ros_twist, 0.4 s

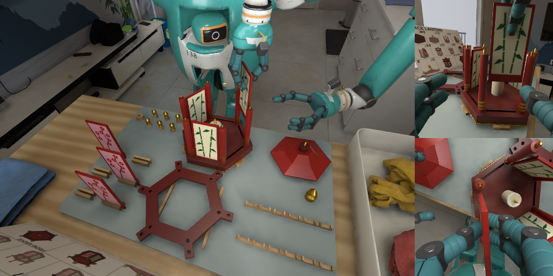R 313 180 1020, 5 -6 -100, 49 -87 7, 0, tips 0 -8 145, 12 7 147, -12 7 146. L 302 296 935, 50 -86 0, -86 -50 0, 89, tips 0 54 145, 12 -53 146, -12 -53 147. Base. Camera 796 265 1340, -62 -27 -74, -33 94 -7

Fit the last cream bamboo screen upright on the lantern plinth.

right_twist: {linear: {x: 0.000, y: 0.000, z: -0.144}, angular: {x: 0.00, y: 0.00, z: 0.00}}
right_gripper: {position: 0.000}
right_thumb: {thumb_x: 0.000, thumb_y: 0.000, thumb_z: 0.000}
right_index: {index_x: 0.000, index_y: 0.000, index_z: 0.000}
right_middle: {middle_x: 0.000, middle_y: 0.000, middle_z: 0.000}
left_twist: {linear: {x: 0.000, y: 0.000, z: 0.000}, angular: {x: 0.00, y: 0.00, z: 0.00}}
left_gripper: {position: 0.090}
left_thumb: {thumb_x: 0.000, thumb_y: 0.000, thumb_z: 0.000}
left_index: {index_x: 0.000, index_y: 0.000, index_z: 0.000}
left_middle: {middle_x: 0.000, middle_y: 0.000, middle_z: 0.000}
cmd_vel: {linear: {x: 0.000, y: 0.000}, angular: {z: 0.000}}
